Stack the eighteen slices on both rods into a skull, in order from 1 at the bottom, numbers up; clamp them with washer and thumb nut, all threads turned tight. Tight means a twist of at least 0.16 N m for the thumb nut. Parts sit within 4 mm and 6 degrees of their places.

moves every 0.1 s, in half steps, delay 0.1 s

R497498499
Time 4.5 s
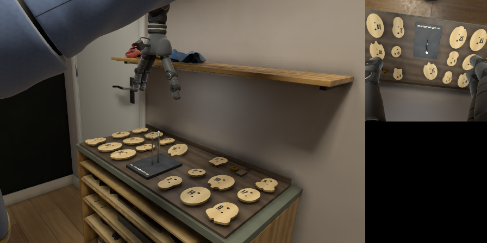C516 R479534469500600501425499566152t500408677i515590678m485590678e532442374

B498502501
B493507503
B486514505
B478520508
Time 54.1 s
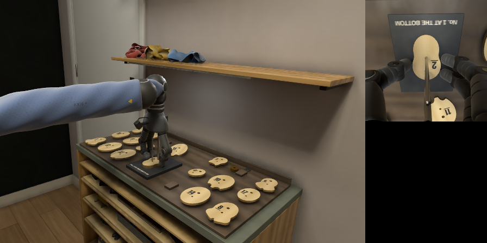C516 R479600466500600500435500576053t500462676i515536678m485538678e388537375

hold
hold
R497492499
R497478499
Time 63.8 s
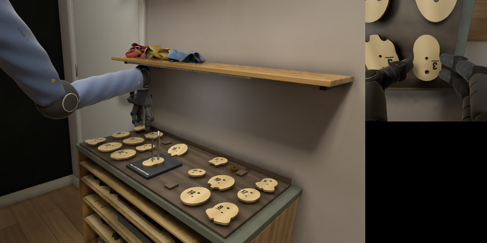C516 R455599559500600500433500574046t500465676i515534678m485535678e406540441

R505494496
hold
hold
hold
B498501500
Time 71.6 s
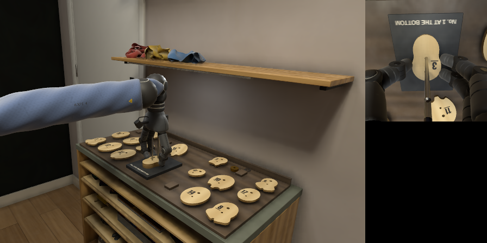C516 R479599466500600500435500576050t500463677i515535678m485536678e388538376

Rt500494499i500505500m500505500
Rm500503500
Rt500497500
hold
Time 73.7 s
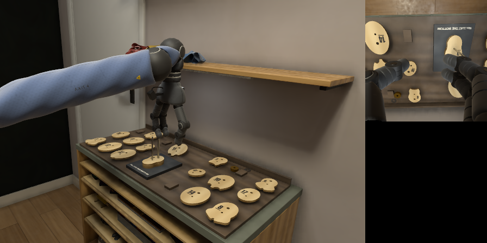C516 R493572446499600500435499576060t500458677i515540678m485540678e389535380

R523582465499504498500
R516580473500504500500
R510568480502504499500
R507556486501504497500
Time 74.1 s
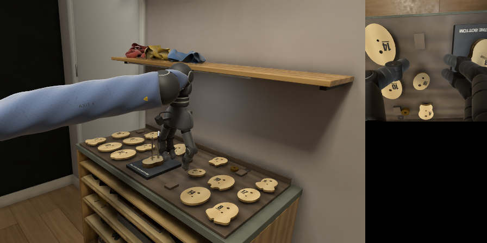C516 R498590439499600499438500578060t500458677i515540678m485540678e394538370

R503538492
R498524496
R496512497
hold
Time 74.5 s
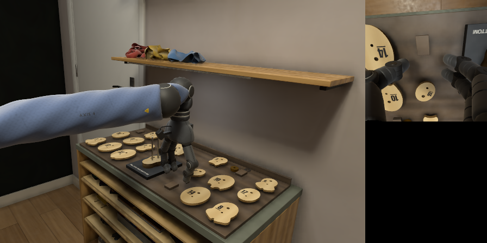C516 R499598438500600499439500579060t500458677i515540678m485540678e395539365

R497498499
hold
hold
B502500500
B507498500
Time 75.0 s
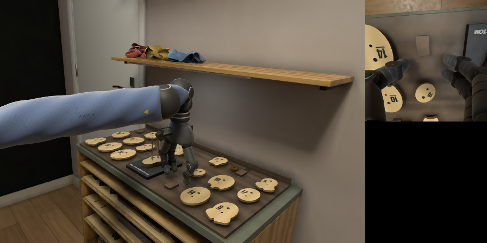C516 R499599437500600500439500579060t500458677i515540678m485540678e395540365

B515496500
B524494500
B531492500
B536490500
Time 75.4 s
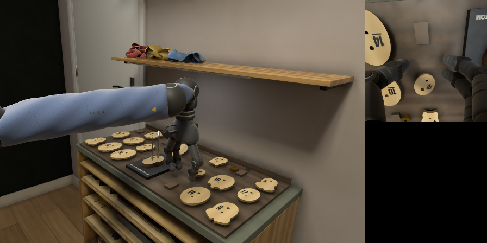C516 R505598443500600500439500579060t500458677i515540678m485540678e400539369

B541489500
B545489500
B547488500
R496494497500502500500 B547488500
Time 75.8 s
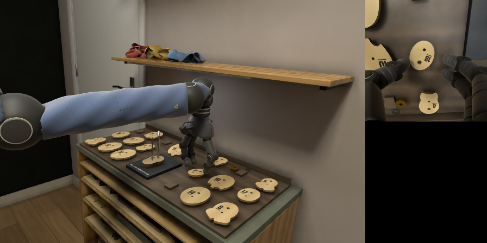C516 R518599456500600500439500579060t500458677i515540678m485540678e412539382

B545488500
R497496499500500500500 B542489500
B538490500
B532492499
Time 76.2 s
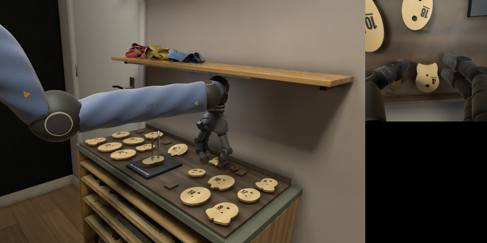C516 R532599470500600500439500580060t500458677i515540678m485540678e426540396

B525494500
B518496500
B510498500
hold
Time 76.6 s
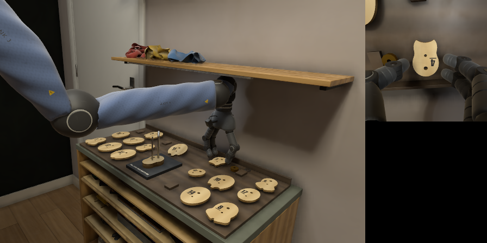C516 R539599477500600500440500580060t500458677i515540678m485540678e433540404

hold
hold
hold
hold
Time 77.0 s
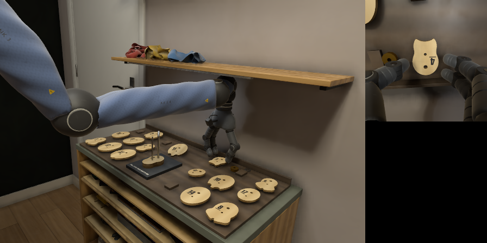C516 R539598477500600500439500580060t500458677i515540678m485540678e434540405

hold
hold
hold
R495498494
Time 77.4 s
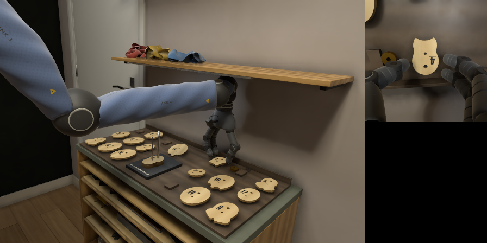C516 R539599477500600500439500580060t500458677i515540678m485540678e434539405

R494504492
R493508494
R495508498
R497508499
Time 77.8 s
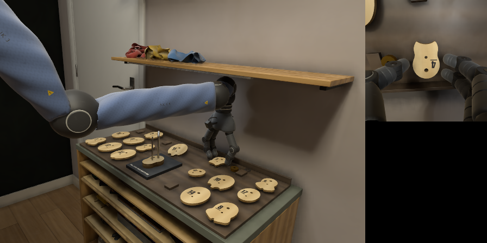C516 R538600476500600500439500580060t500458677i515540678m485540678e434540404

R500506500
hold
R497496499
hold
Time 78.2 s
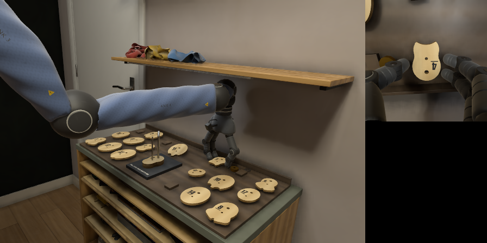C516 R538602476500600500440500580060t500458677i515540678m485540678e434540403

hold
R496496502t500504500i500496500m500496500
R496498502t500505500i500495500m500495500
Rt500505500m500495500
Rt500505500i500495500m500495500
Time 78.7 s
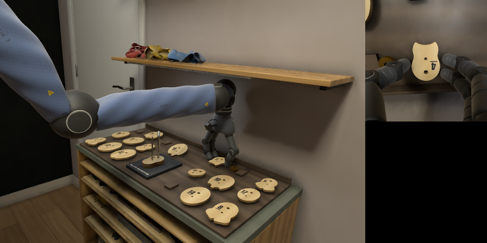C516 R538602476500600500439500580057t500459677i515539678m485539678e434540403

Rt500505500i500495500m500495500
Rt500501500i500495500m500499500
Ri500501500m500499500
R498496501t500506498i500497499m500495498
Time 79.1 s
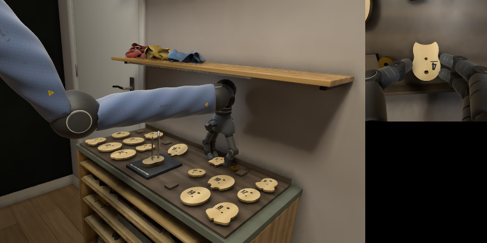C516 R538602476500600500439500580048t500463677i515533678m485535679e434540403

Rt500512497i500494498m500491498
Rt500516496i500490498m500488497
Ri500490498
hold
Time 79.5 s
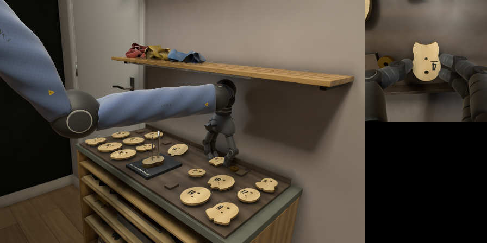C516 R538602477500600500439500580046t500465676i515533678m485534678e434540403

Rt500513497
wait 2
R497486499
R497476499
R497474499
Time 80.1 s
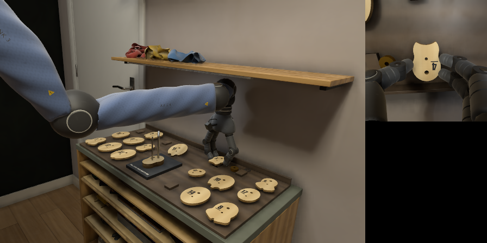C516 R538602476500600500439500580046t500465676i515533678m485534678e434540404

R497480499
R497488499
hold
hold
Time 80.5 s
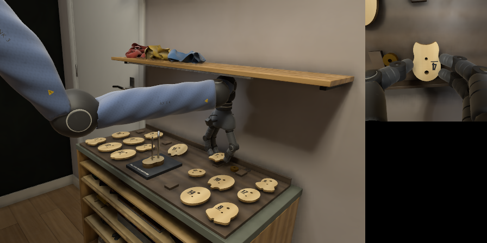C516 R538598476500600500440500580046t500465676i515533678m485534678e434540405

B497501500
B488503500
B475506500
B463509500
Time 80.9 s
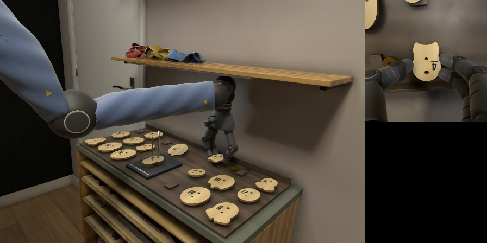C516 R536599474500600499440500580046t500465676i515533678m485534678e432540403

B452512500
B445514500
B440516500
B440516500
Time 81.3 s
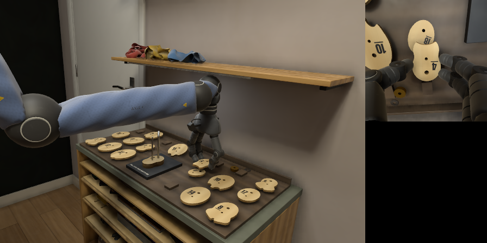C516 R520598458500600500440500580046t500465676i515533678m485534678e417541389

B443515500
B448513500
B457511499
B468508499
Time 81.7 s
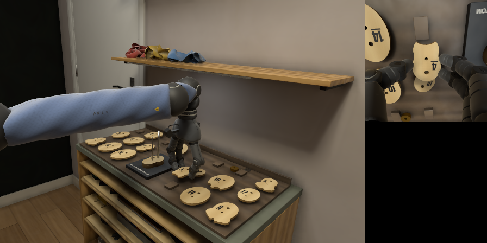C516 R503598441500600500439500580046t500465676i515533678m485534678e401540371

B481504500
R499500503500502500500
hold
R497498499500500500500
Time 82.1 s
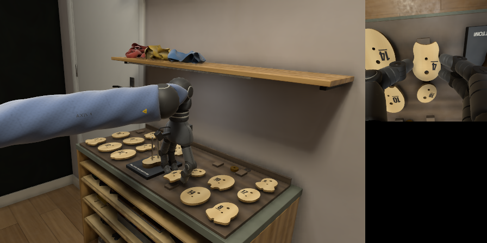C516 R499598436500600500440500580046t500465676i515533678m485534678e395539364

hold
hold
hold
hold
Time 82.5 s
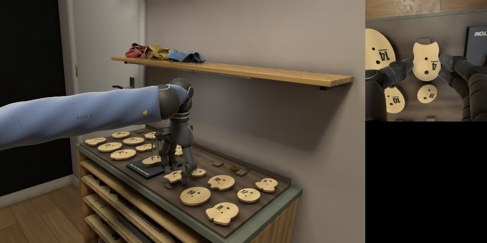C516 R499598436500600500440500580046t500465676i515533678m485534678e394540364

hold
hold
hold
R495478503
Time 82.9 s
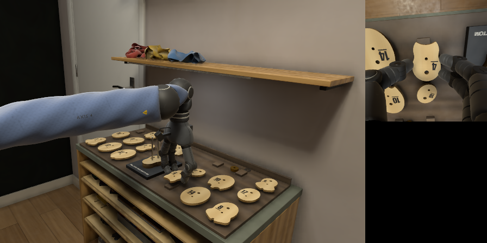C516 R499598436500600500440500580046t500465676i515533678m485534678e394540364

R490460507
R486440513
R482426518
R482412522500498500500
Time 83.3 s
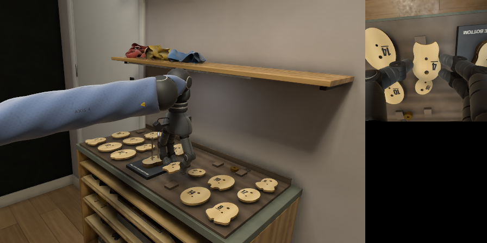C516 R497589438500600500440500580046t500465676i515533678m485534678e392540367

R478406528498496501500
R472412538
R463428549498498501500
R455452559500496500500
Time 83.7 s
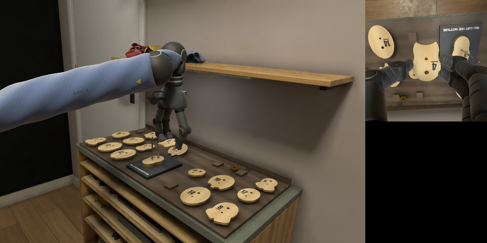C516 R492572445500600500438500579046t500465676i515533678m485534678e389537376

R452472563
R453488564498498501500
R457494558500496500500
R465498548
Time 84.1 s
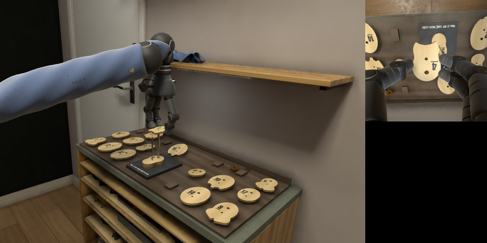C516 R483567459500600499437501577046t500465676i515533678m485534678e386534383

R471502536
R481506520
R488508508
R496504502500498500500
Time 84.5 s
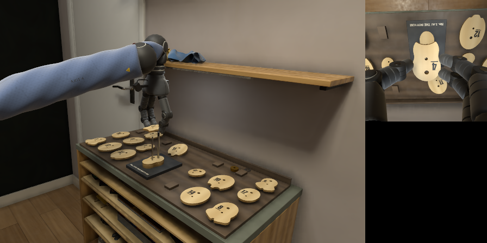C516 R479568465500600500436501577046t500465676i515533678m485534678e385534386

R497500499
hold
R496496500
hold
hold
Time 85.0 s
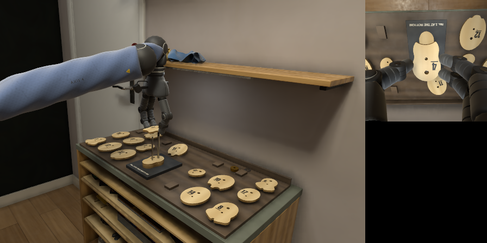C516 R478569466500600500435500576046t500465676i515533678m485534678e384534386

hold
R496496497
hold
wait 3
R496500502500502500500
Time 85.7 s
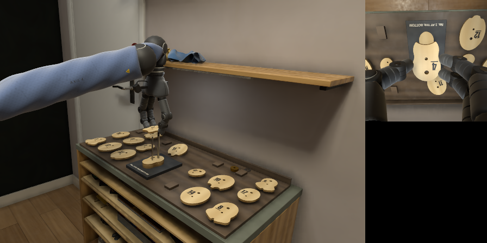C516 R478569466500600500435500576046t500465676i515533678m485534678e384534385

R497504504
R498506501
R497506499
R497506499
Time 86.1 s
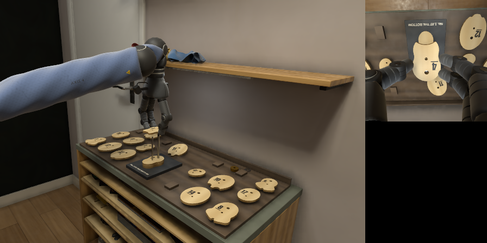C516 R478571466500600500436500577046t500465676i515533678m485534678e385534385

R497504499
hold
hold
hold
R497504499
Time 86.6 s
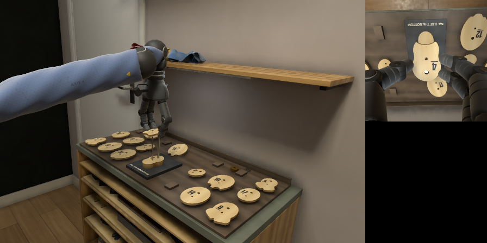C516 R478572466500600500436500577046t500465676i515533678m485534678e385534385

R497514499
R497520499
R497522499
R497532499
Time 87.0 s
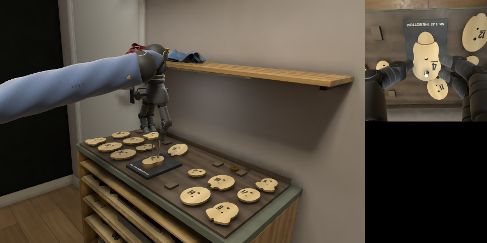C516 R478576466500600500436500577046t500465676i515532678m485534678e385535384

R497546499
R497556499
R497558499
R497554499
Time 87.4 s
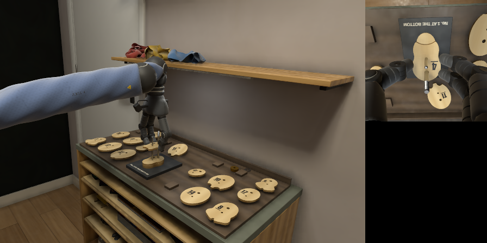C516 R478587466500600499436501577046t500465676i515532678m485534678e386536380

R497546499
R497532499
R497518499
R497506499
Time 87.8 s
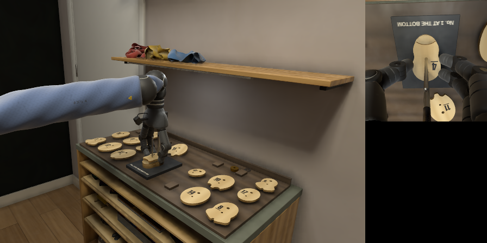C516 R478597466500600499436501577046t500465676i515532678m485534678e388537377

hold
hold
hold
Rt500507499i500495499m500494499
Rt500501500i500499500m500499500
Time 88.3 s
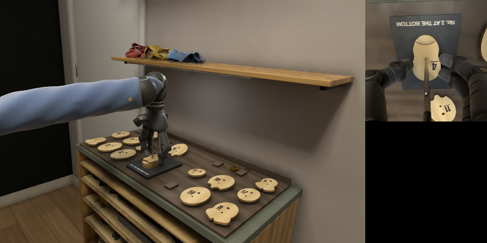C516 R478597466500600500436500577046t500465676i515532678m485534678e388538376

Rt500499500i500502500m500502500
Rt500498500i500503500m500503500
Rt500496500i500504500m500504500
Rt500494500i500507500m500506500
Rm500504500
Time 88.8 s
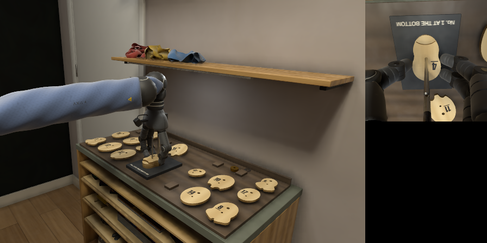C516 R478597466500600500436500577052t500462677i515535678m485537678e388538376

hold
hold
hold
R498486501
R497470499
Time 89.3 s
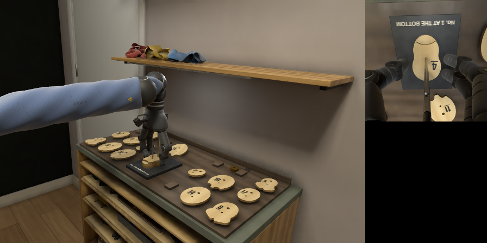C516 R478597466500600500436500577061t500458677i515541678m485541678e388538376

R496446500
R496422500
R497408499
R497406499
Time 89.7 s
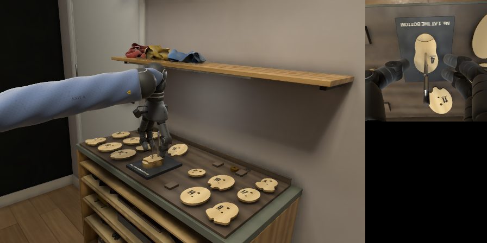C516 R478587466500600500436500577061t500458677i515541678m485541678e386537379

R496416500
R495428503
R485448514
R467472533
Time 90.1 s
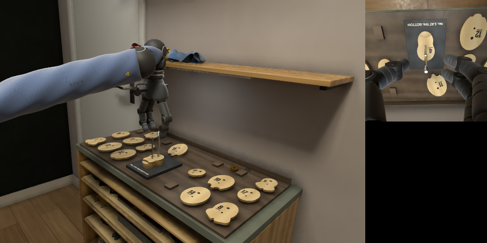C516 R478570466500600500436500577061t500458677i515541678m485541678e384534385

R450494553
R436502566
R432518570
R435540569
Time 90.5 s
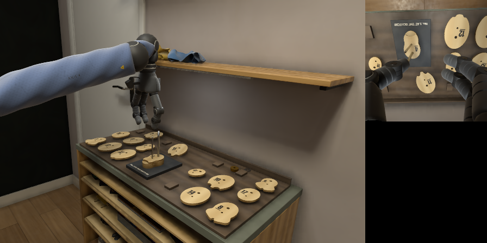C516 R469568477500600499436501577061t500457677i515541678m485541678e381533390

R446564554
R462584540503500501500
R472592529503502501500
R478588524
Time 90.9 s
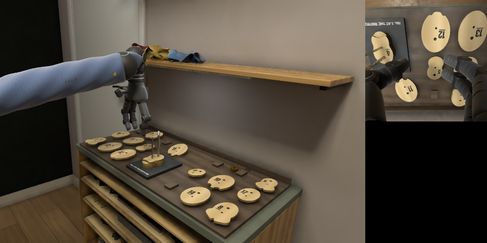C516 R458581489500600499436501577061t500457677i515541678m485541678e379533390

R493570528
R515546537503502501500
R531522543
R536506538504502498500
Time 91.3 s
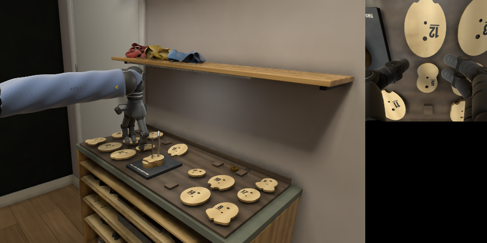C516 R457597496500600499437501578061t500457677i515541678m485541678e384530391

R530498530
R522494518
R511494508
R503494501
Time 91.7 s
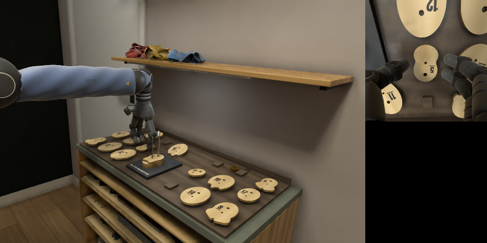C516 R463598503500600499438500578061t500457677i515541678m485541678e392521397

hold
hold
hold
R499504503500502500500
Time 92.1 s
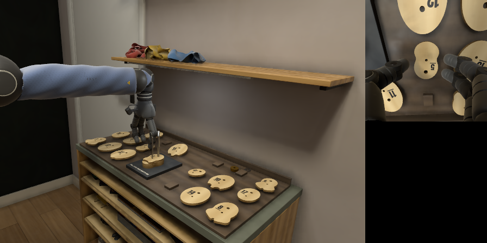C516 R464598503500600500438500578061t500457677i515541678m485541678e392521397

R502510504
R501512502
R498510501
R497510499
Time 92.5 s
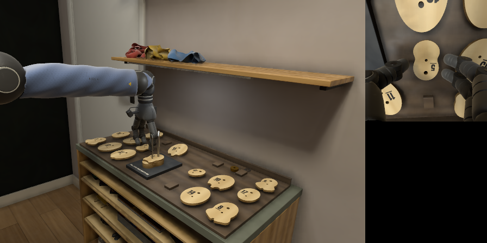C516 R464601504500600500438500579061t500457677i515541678m485541678e393519398

R497508499
hold
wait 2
R496496497t500505500i500495500m500495500
hold
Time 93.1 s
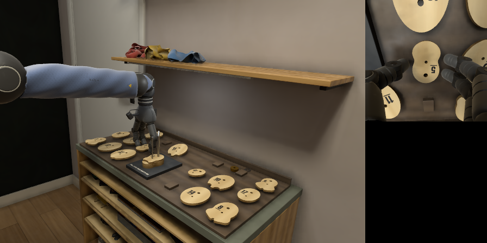C516 R464603504500600500438500579061t500457677i515541678m485541678e394519398

R496496497t500505500m500495500
Rt500505500i500495500m500495500
Rt500505500i500495500m500495500
Rt500505500m500495500
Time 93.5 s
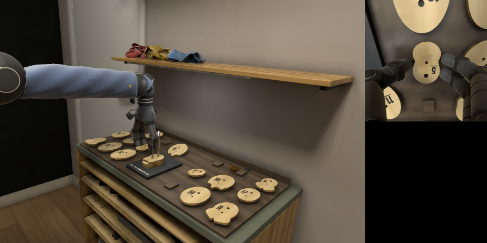C516 R464603504500600500438500579051t500463677i515536678m485536678e394519397

Rt500500499i500500501m500499500
Rt500505499i500497500m500496499
R497494499t500511497i500493498m500492498
R496482497t500515496i500489497m500489497
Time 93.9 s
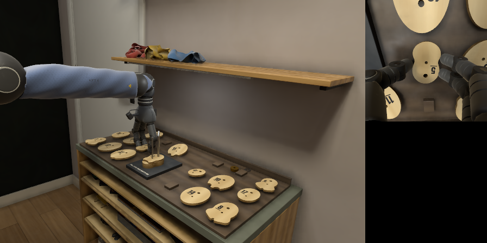C516 R464603504500600500438500579048t500464676i515534679m485534679e394519397

R494470496m500489497
R480472485t500514496m500488497
R467482472i500490497
R455488457500498500500
